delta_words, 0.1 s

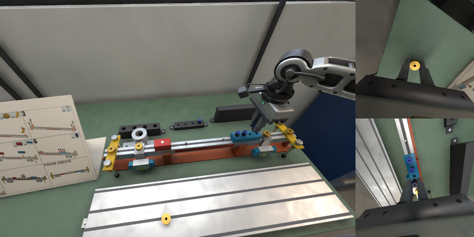R 261 349 302, 0 100 0, -12 0 99, 13. L -577 493 -2, 0 100 0, -37 0 93, 25. Base. Head -7 46. Camera 506, 0 72 70, 100 0 0

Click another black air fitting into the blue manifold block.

R left 2 down 4 close 13 L right 0 close 24 B500500500
